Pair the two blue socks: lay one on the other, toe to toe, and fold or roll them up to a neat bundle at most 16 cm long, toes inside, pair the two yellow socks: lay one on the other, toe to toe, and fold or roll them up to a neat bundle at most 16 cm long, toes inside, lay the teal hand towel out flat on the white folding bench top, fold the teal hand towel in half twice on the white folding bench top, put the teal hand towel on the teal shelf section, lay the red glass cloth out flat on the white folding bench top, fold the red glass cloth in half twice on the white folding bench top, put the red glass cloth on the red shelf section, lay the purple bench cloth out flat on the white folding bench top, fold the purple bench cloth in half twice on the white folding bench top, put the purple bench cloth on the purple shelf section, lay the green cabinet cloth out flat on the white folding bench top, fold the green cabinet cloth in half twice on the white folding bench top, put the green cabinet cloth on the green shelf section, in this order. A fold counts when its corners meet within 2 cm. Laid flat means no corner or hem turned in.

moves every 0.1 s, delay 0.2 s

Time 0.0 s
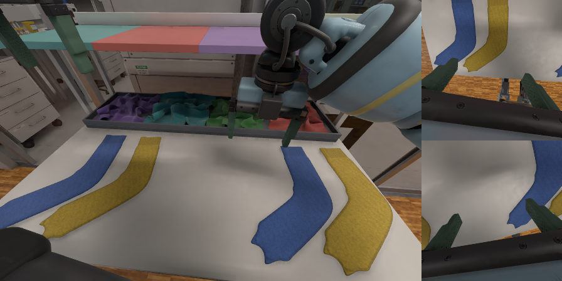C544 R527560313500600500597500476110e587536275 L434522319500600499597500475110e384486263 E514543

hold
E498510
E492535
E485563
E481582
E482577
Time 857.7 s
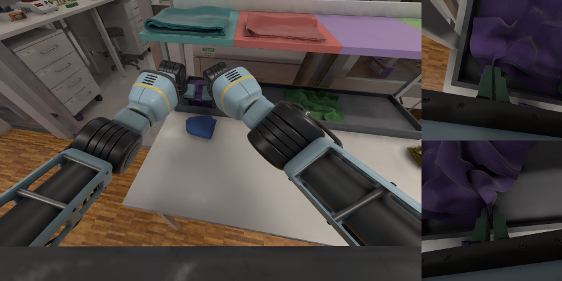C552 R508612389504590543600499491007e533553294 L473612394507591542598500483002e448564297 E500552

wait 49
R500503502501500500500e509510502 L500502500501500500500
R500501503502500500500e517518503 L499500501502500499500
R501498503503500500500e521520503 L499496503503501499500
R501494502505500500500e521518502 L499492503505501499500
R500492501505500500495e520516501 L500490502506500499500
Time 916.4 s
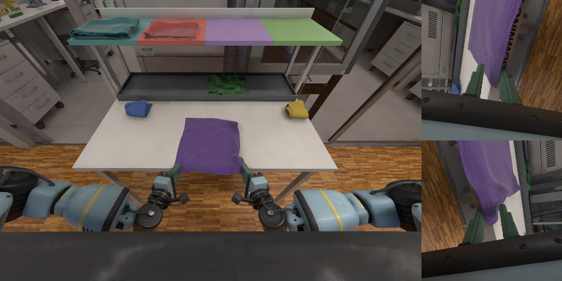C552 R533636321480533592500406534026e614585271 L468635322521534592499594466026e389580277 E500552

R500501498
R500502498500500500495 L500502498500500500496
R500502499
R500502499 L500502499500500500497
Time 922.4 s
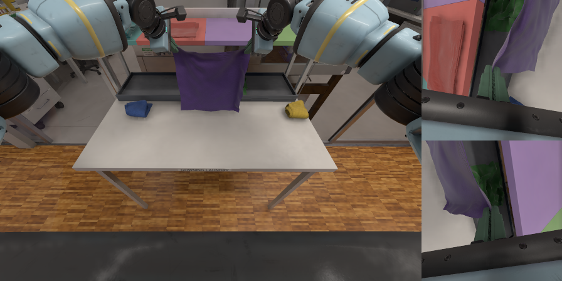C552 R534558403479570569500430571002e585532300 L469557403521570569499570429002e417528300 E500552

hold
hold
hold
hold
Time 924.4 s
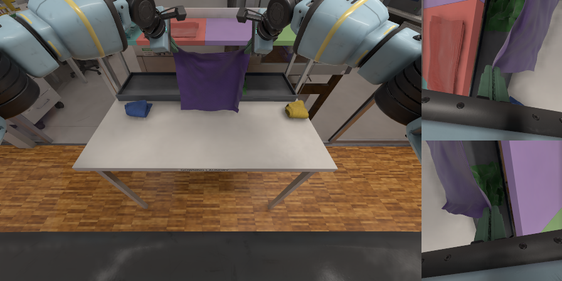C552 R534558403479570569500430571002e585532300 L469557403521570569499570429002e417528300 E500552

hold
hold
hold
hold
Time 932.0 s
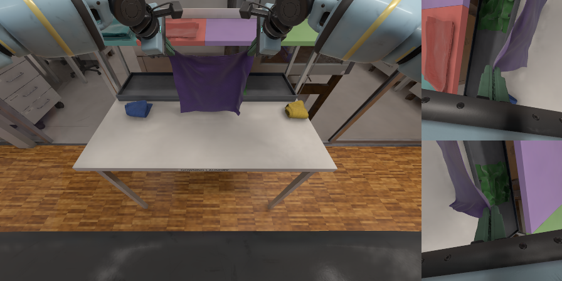C552 R534553385480572566501433574002e598527294 L468553385520572566499568426002e403522293 E500552

R500499456494500501500e518495488 L500499457495500500500e482492486
R500501454494500500500e517495488 L500501455494500500500
R500498454494499500500 L501498454494500500500
R499499455494499500500 L500499454494500500500
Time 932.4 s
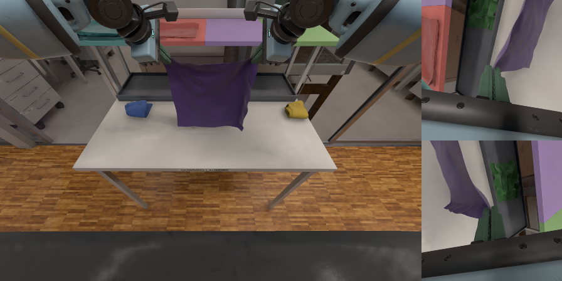C552 R534552367480576562501437578002e607525289 L468552367520576562499563422002e394518288 E500552

R500500457494500500500 L500500456494500500500
R500500459494500500500 L500500459494500500500
R499500462494500500500e509494491 L500501462495500500500e491494489
R499501464495500500500e507493492 L500501464495501500500
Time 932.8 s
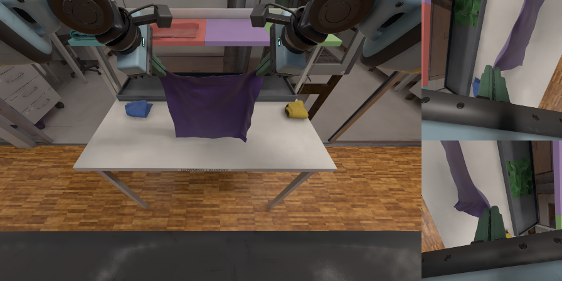C552 R534552348480580556501443582002e613523284 L468552348520581556500557418002e388516282 E500552

R499501464496500500500e506495492 L500501464495501500500
R499499466496500500500 L501499466496500500500
R500505466495500500500 L500505466496500501500
R500502470497500500500 L500502469497500500500
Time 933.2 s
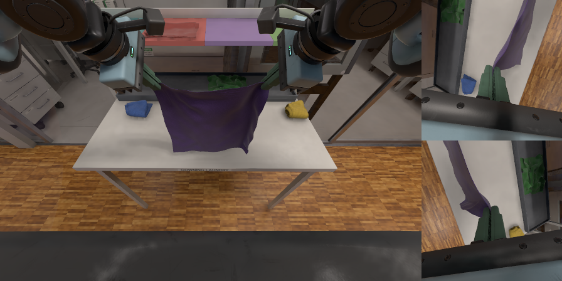C552 R533552332479583551501448585002e617521280 L468552332521584550499552414002e384513278 E500552

R499503474497499500500 L500503472497500500500
R499504481497499500500 L500504480497500500500
R500505487497500500500 L501505487497500500500
R500509493497500500500 L500509494
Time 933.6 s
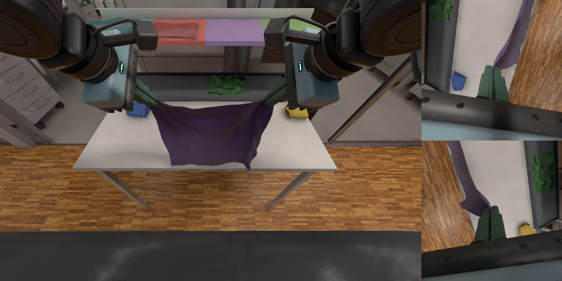C552 R533553319479586547501453588002e619520278 L468553318520586546499548412002e381513275 E500552

R500514497 L500515498498500500500
R500520499498500500500e501506501 L500521499498500500500
R500525500e501508502 L500525500498500500500
R499527500499500500500e502510503 L500526500
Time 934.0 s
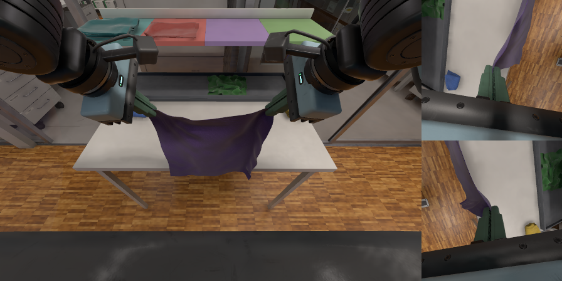C552 R533557315479588543501456590002e620522278 L468557315520588544499545411002e381514275 E500552

R500525499499500500500 L500525499499500500500e499511504
R500519499 L500519499499500500500e500505502
R500513500 L500513500
R500508500499500500500 L500508500
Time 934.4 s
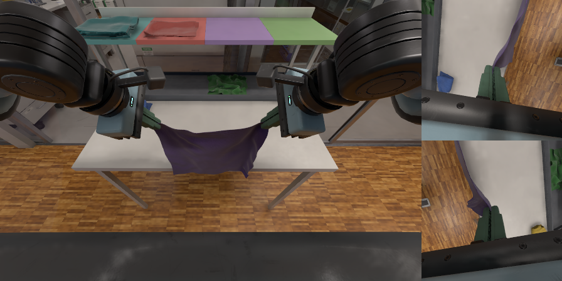C552 R533567314479589542501458591002e620525278 L468567314520589542499543410002e380518276 E500552

L500501500
hold
hold
hold
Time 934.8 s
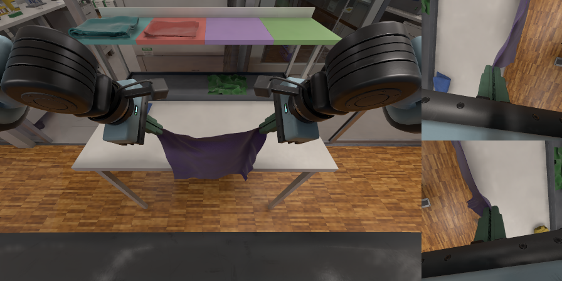C552 R533570314479589541501458591002e620526278 L468571314520589541499542409002e380519277 E500552

hold
hold
hold
hold
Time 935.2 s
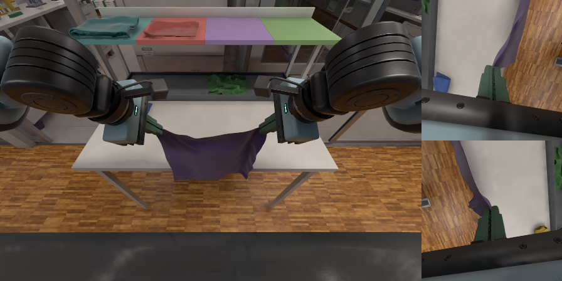C552 R533570314479589541501458591002e620526278 L468571314520589541499542409002e380519277 E500552

hold
hold
hold
hold
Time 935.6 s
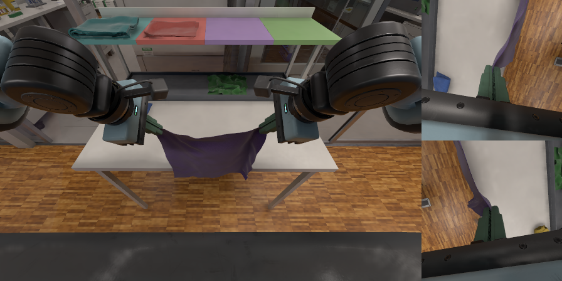C552 R533570314479589541501458591002e620526278 L468571314520589541499542409002e380519277 E500552

hold
hold
hold
hold
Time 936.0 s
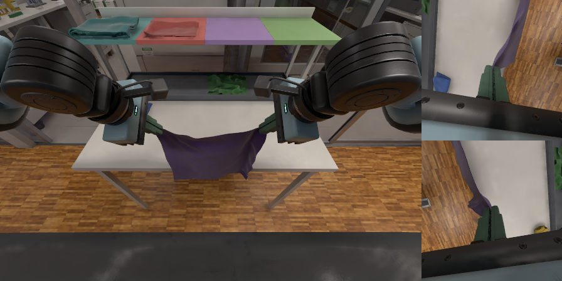C552 R533570314479589541501458591002e620526278 L468571314520589541499542409002e380519277 E500552

hold
hold
hold
hold
